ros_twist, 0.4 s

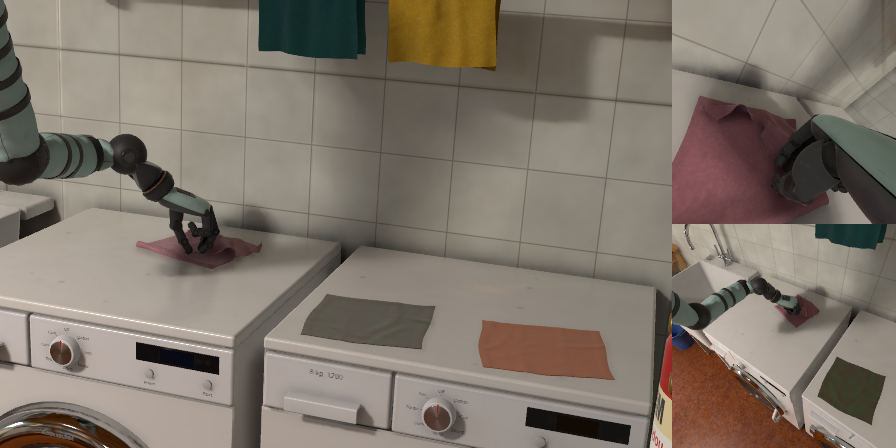R 551 -113 17, 6 -9 -99, 61 -79 11, 11, tips 15 34 124, 22 60 126, 5 60 125, -11 40 66, -27 38 60. Base. Camera -1183 -929 621, 92 28 -28, 30 -95 5

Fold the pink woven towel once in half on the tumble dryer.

twist: {linear: {x: 0.005, y: -0.003, z: 0.001}, angular: {x: 0.02, y: 0.00, z: 0.00}}
gripper: {position: 0.015}
thumb: {thumb_x: -0.001, thumb_y: -0.008, thumb_z: 0.002}
index: {index_x: -0.001, index_y: 0.006, index_z: 0.000}
middle: {middle_x: 0.000, middle_y: 0.007, middle_z: 0.000}
ring: {ring_x: 0.000, ring_y: 0.000, ring_z: 0.000}
little: {little_x: 0.000, little_y: 0.000, little_z: 0.000}
cmd_vel: {linear: {x: 0.000, y: 0.000}, angular: {z: 0.000}}
